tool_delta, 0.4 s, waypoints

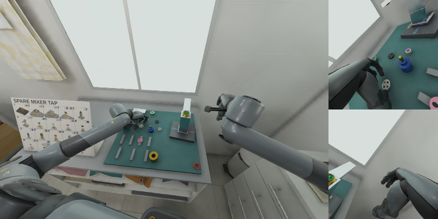R 263 354 377, 12 94 31, 34 -33 88, 65, tips 17 6 123, 27 87 125, 6 88 124, -13 41 67. L -158 575 471, -1 100 0, -55 0 -83, 23, tips 17 -19 108, 26 -74 109, 6 -44 75, -13 -40 67. Base. Head 15 43. Camera 598, 0 68 74, 100 0 0

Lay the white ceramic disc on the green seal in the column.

R500500500500500500501t500500500i500500500m500500500r500500499 L501500514500500500501t500500500i500500500m500499499r500499499 B500500500
